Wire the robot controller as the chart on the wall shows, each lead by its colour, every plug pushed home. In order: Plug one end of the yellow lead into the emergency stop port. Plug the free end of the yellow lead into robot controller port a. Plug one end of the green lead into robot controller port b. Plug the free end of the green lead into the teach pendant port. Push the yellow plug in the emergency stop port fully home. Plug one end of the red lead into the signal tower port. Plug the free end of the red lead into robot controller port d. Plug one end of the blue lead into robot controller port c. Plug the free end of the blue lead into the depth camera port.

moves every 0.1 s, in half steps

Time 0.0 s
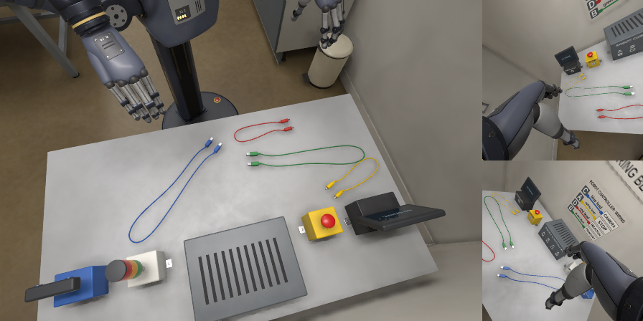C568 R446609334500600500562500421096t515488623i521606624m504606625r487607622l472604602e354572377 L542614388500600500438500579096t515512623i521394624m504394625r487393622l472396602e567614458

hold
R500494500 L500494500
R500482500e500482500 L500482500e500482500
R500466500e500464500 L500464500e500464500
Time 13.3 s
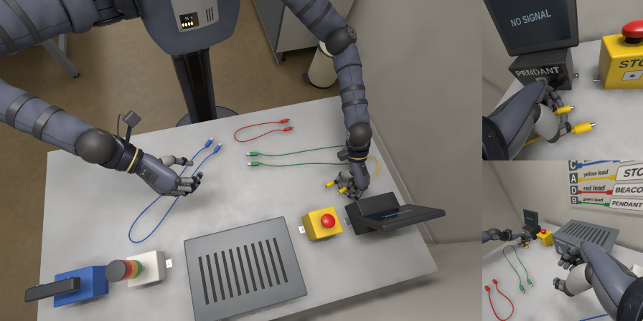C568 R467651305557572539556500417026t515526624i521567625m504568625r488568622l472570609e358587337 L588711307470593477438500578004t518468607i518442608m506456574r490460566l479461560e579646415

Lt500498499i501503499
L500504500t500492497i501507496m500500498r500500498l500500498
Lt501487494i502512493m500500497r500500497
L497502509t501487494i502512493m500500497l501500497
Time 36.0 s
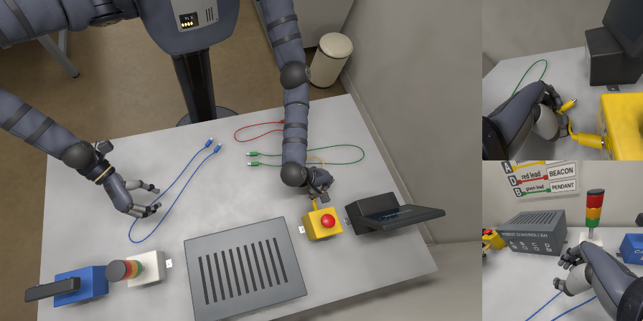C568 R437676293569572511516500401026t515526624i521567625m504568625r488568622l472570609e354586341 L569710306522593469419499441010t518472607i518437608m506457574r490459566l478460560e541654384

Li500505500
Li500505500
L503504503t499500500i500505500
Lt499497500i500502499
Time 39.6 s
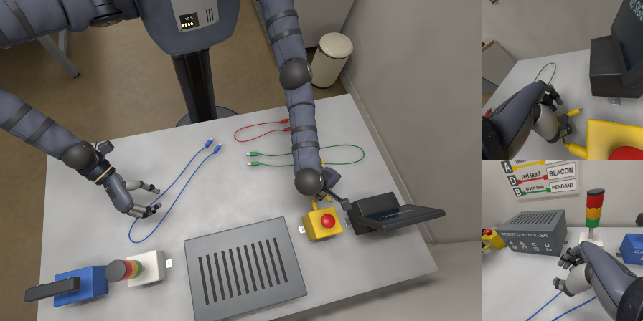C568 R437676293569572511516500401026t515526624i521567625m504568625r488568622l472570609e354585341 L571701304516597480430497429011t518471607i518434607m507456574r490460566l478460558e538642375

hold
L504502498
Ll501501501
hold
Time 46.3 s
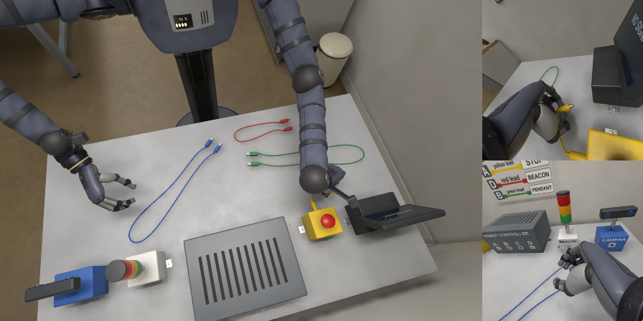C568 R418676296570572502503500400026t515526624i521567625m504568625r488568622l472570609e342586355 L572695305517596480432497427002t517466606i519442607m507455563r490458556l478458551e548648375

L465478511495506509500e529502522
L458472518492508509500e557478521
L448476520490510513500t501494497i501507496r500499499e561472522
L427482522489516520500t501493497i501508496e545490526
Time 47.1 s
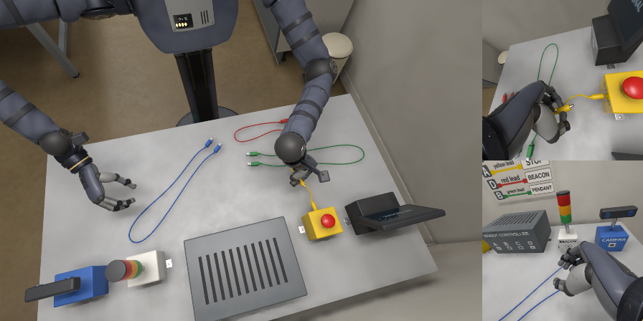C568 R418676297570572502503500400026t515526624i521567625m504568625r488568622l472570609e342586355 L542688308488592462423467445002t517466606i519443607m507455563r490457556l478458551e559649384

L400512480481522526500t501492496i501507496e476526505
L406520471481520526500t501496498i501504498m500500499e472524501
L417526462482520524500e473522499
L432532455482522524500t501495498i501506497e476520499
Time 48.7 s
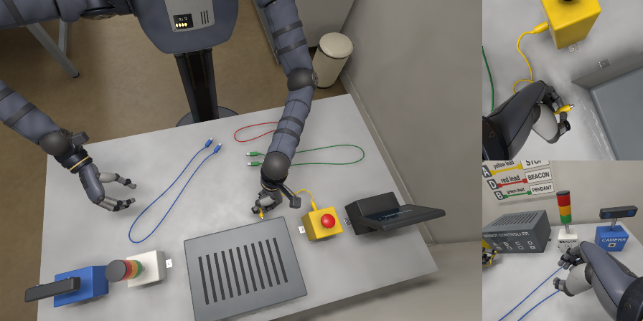C568 R418676297570572502503500400026t515526624i521567625m504568625r488568622l472570609e342586355 L512701287443568454432429481002t517466606i519442607m507455562r490457556l478458551e547655380

L508496497520508505500
L506496497516506504500
hold
hold
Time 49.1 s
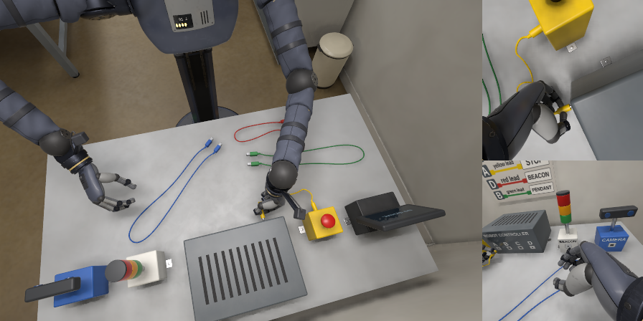C568 R418676296570572502503500400026t515526624i521567625m504568625r488568622l472570609e342586355 L513700286439570464433430476002t517466606i519442607m507455562r490457556l478458551e545651376

hold
L500498497507506504500
L498498493513510504500
L501498490509506503500
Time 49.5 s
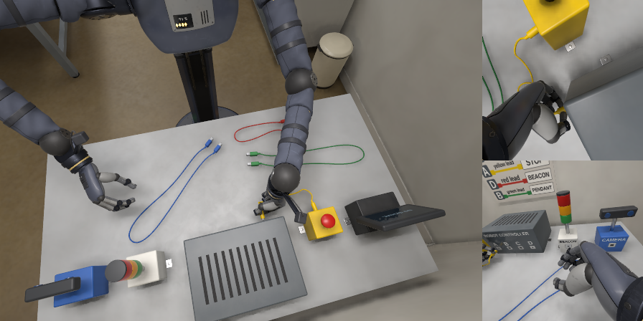C568 R418676297570572502503500400026t515526624i521567625m504568625r488568622l472570609e342586355 L513700286436571469433430475002t517466606i519442607m507455562r490457556l478458551e543649373

L501500493504502501500
L503498494
L504498493
L504500493
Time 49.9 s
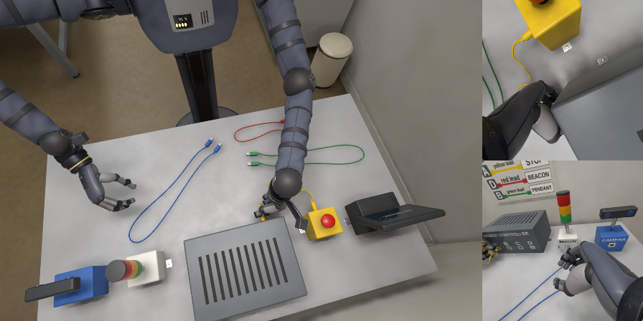C568 R418676297570572502503500400026t515526624i521567625m504568625r488568622l472570609e342586355 L514700284436571471434430475002t518466606i519442607m507455562r490457556l478458551e541647371

L503500494
L503500494
L501500493
Li501506497
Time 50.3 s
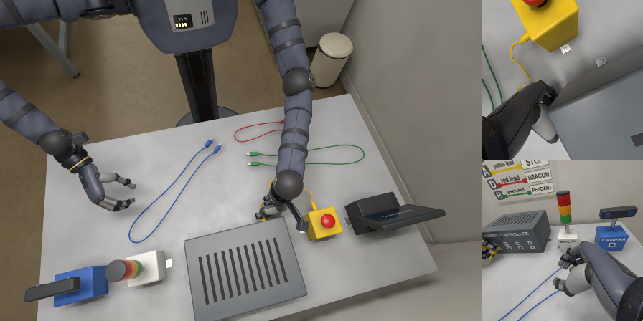C568 R418676297570572502503500400026t515526624i521567625m504568625r488568622l472570609e342586355 L514700283436571471434430475002t517466606i518442607m507455562r490457556l478458551e540646370

Lt501493497i501508496m500500501
Lt502492496i502509495
Lt502490496i502510495
Lt502487494i502512493
L501498493t503484492i503515491
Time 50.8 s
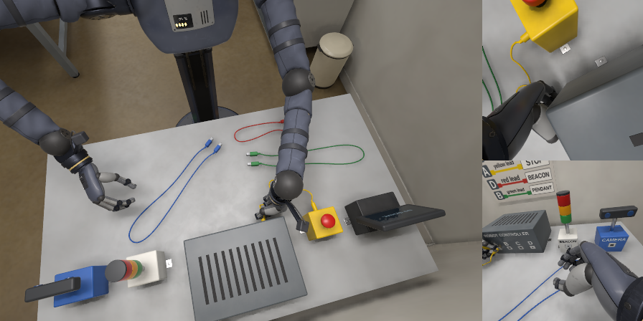C568 R418676297570572502503500400026t515526624i521567625m504568625r488568622l472570609e342586355 L514700283436571471434430474001t517465606i519443607m507455563r490457556l478458551e540646370

L505498489t503484491i503515490
L505498486t503484491i503516490
L507498484
L504500482
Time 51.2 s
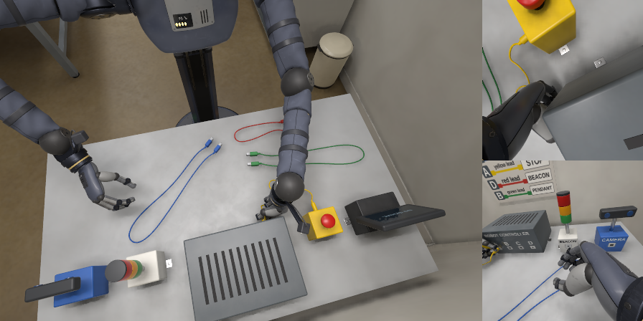C568 R418676297570572502503500400026t515526624i521567625m504568625r488568622l472570609e342586355 L515700282436571471434430474001t515464605i519442608m507455563r490457556l478458551e539645369

L501502479
L504502479
L507500481
L505496486
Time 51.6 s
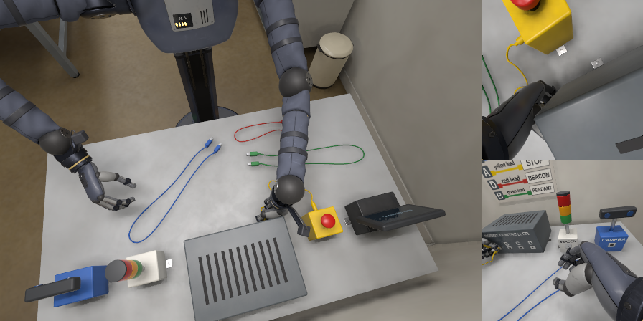C568 R418676297570572502503500400026t515526624i521567625m504568625r488568622l472570609e342586355 L515700281436571471434430474000t514464605i519442608m507455563r490457556l478458551e537644368

L505494486
hold
L502496486
hold
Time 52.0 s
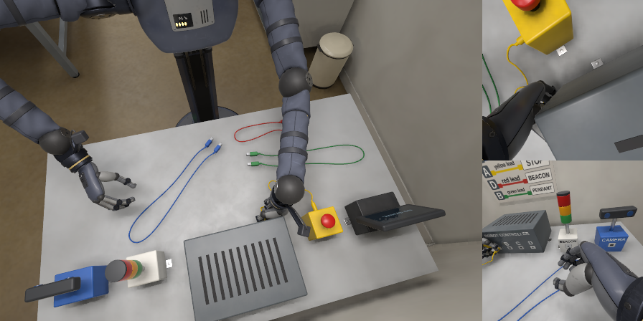C568 R418676297570572502503500400026t515526624i521567625m504568625r488568622l472570609e342586355 L515700281436571471434430474000t514464605i519442608m507455563r490457556l478458551e537643368

hold
L504496493t503492496i501509495
L506498500t499500500i500501500
L506500500t500502500i500499500
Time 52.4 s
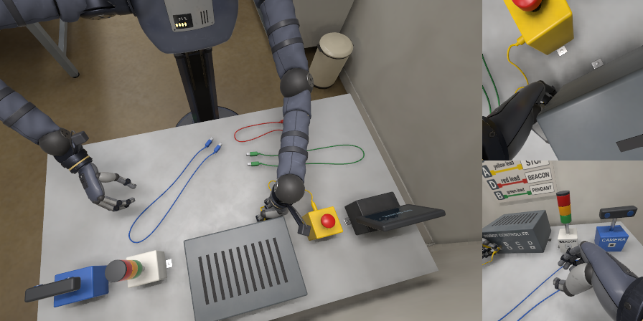C568 R418676297570572502503500400026t515526624i521567625m504568625r488568622l472570609e342586355 L515700281436571471434430474002t514465606i519442608m507455563r490457556l478458551e538644368

L504500501t500503501i500497500
L499500510t501504500i500496499
L492500520t501507500i499492500m500501503r500501502l500501501
L489500523t502506500i499493500m500501506r500503503l501503503
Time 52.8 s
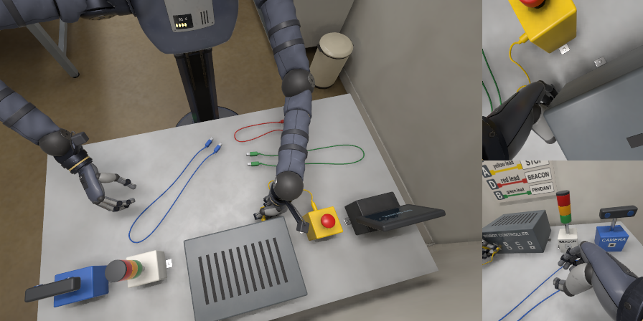C568 R418676296570572502503500400026t515526624i521567625m504568625r488568622l472570609e342586355 L514700283436571471434430475011t514471606i519435608m507456565r490458557l478459551e540646370

L491500521t502504500r500502506l501502505
L495500514t502501500i499499500m499500506r500501504
Li499500500m499500506r500500503
Lt501500500r500500502l500499503
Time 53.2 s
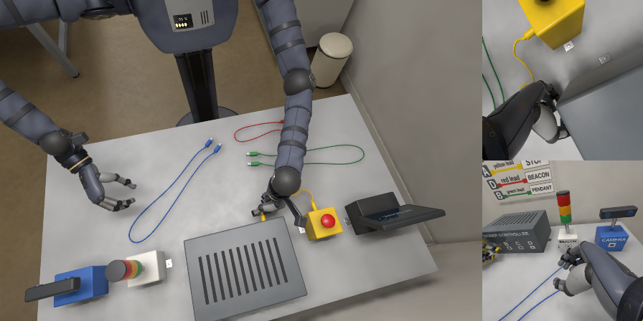C568 R418676297570572502503500400026t515526624i521567625m504568625r488568622l472570609e342586355 L513700286436571471434430475014t516473606i517433608m506456573r490460562l479461556e542649373

Lr500500502l500500504
L499498501r500500502
L495496511r500500502
L492494520r500500502e516506512
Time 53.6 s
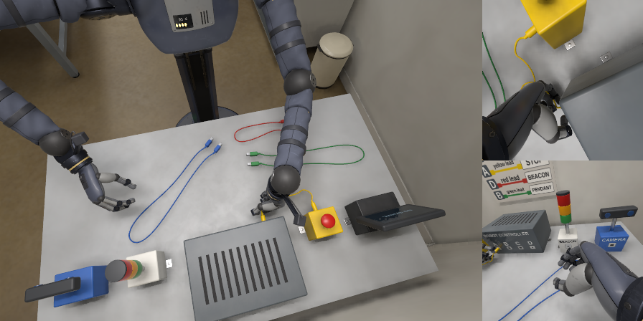C568 R418676296570572502503500400026t515526624i521567625m504568625r488568622l472570609e342586355 L512700287436571471434430475014t517473606i517433608m506456574r490460564l479461560e542649373

L496496516r500500502
hold
hold
hold
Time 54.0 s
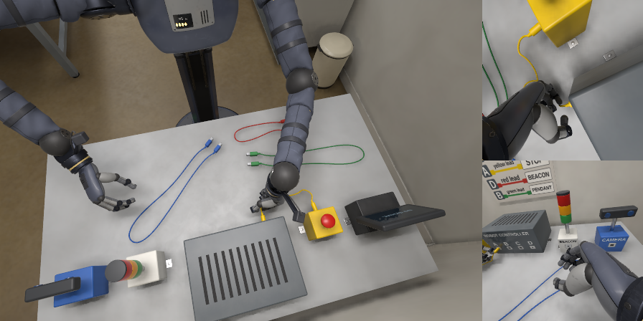C568 R418676297570572502503500400026t515526624i521567625m504568625r488568622l472570609e342586355 L512699288436571471434430475014t517473606i517433608m506456574r490460566l479461560e544650375

hold
L501498501
L504498504
hold
L503498503
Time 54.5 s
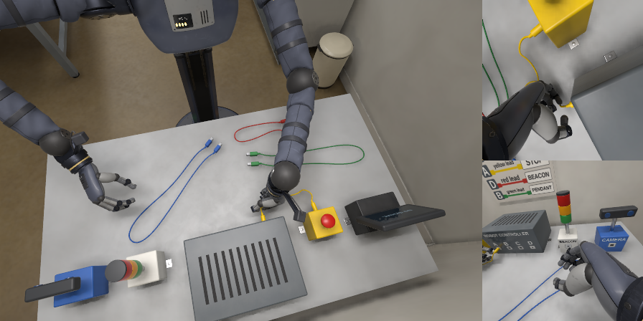C568 R418676297570572502503500400026t515526624i521567625m504568625r488568622l472570609e342586355 L513699289436571471434430475014t517473606i517433608m506456574r490460566l479461560e545650375

L510486507
L520472516
L526456528
L526446536
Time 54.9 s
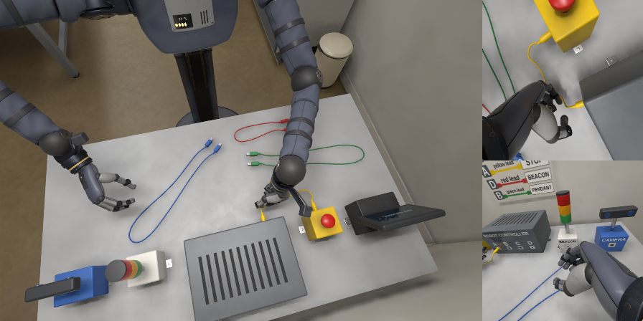C568 R418676296570572502503500400026t515526624i521567625m504568625r488568622l472570609e342586355 L516694292436571471434430475014t517473606i517433608m506456574r490460566l479461560e549650378

L524432542
L518430545
L509454531
hold
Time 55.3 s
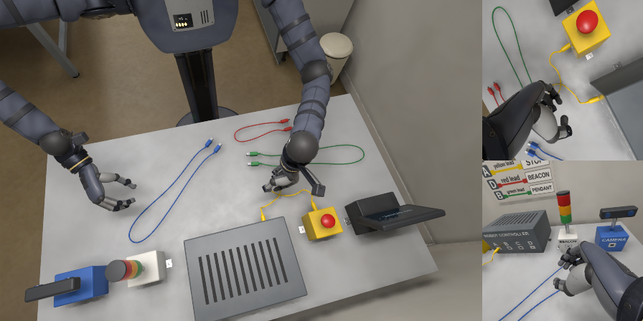C568 R418676297570572502503500400026t515526624i521567625m504568625r488568622l472570609e342586355 L520681300436571470433430475014t517473606i517433608m506456574r490460566l479461560e557649382

hold
L499500499
hold
Lt501503505i499496506
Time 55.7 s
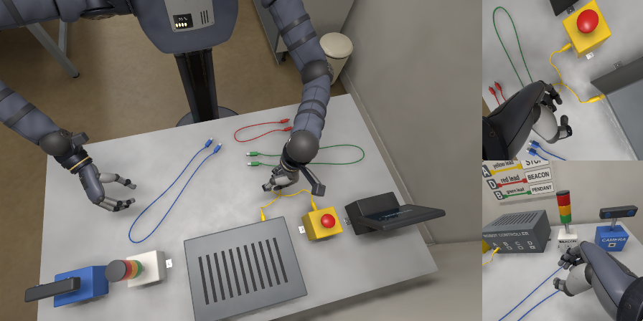C568 R418676296570572502503500400026t515526624i521567625m504568625r488568622l472570609e342586355 L520681300436571471434430475014t517473606i517433608m506456574r490460566l479461560e557649382

Lt501512514i497485515
Lt500526518i497471516
Lt498532512i499468508
Lt499525504i501479501
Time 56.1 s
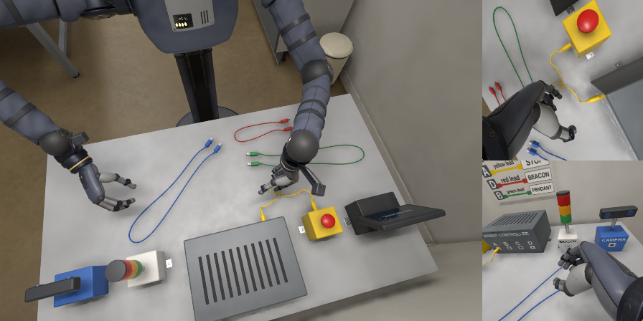C568 R418676296570572502503500400026t515526624i521567625m504568625r488568622l472570609e342586355 L520681300436571471434430475053t517498625i514404625m506456574r490460566l479461560e557649382

Lt498513499i501491499
Lt499506498
hold
L501502501t499495501i500504501
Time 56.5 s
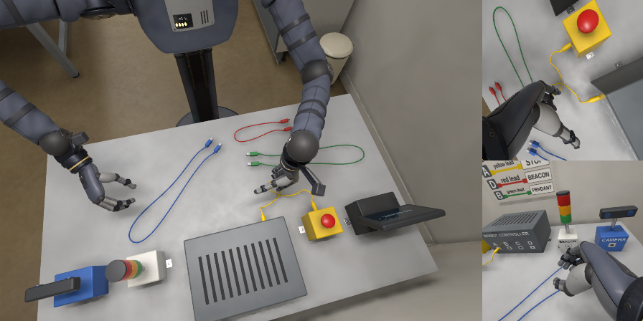C568 R418676297570572502503500400026t515526624i521567625m504568625r488568622l472570609e342586355 L520681300436571471434430475071t515512623i515396624m506456574r490460566l479461560e557649382

L503506511493510499500t500485501i500511501
L505510521484522496500i500512500
L505512524479528496500i500508499
L503510523477532498500t500492499i500509499e535510542
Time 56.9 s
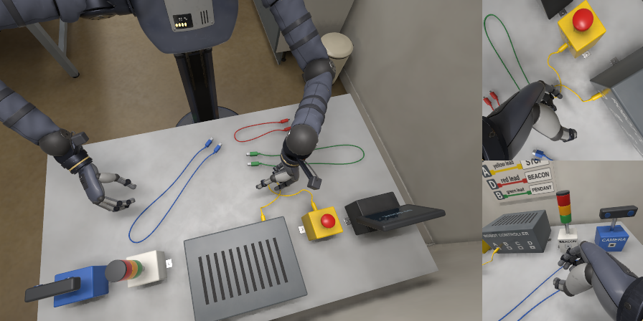C568 R418676296570572502503500400026t515526624i521567625m504568625r488568622l472570609e342586355 L520682304434570473430429490049t515497624i515410625m506456574r490460566l479461560e561652388

L503508520477532498500t500488500i500513500
L503508520479532496500t500486500i500513500
L502508521479530496500t500488500i500513500
L502506524477530498500t500490500i500512500
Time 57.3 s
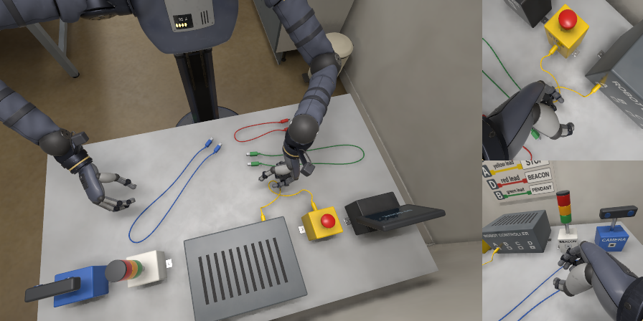C568 R418676296570572502503500400026t515526624i521567625m504568625r488568622l472570609e342586355 L521684308430568478429432518028t515483624i515424625m506456574r490460566l479461560e567653396

L505506524477532498500t500491500i500504500
L506506522479532496500t500493500i500504500
L503508523479530496500t500498500i500503500
L503508523477530498500t500501500i500501500
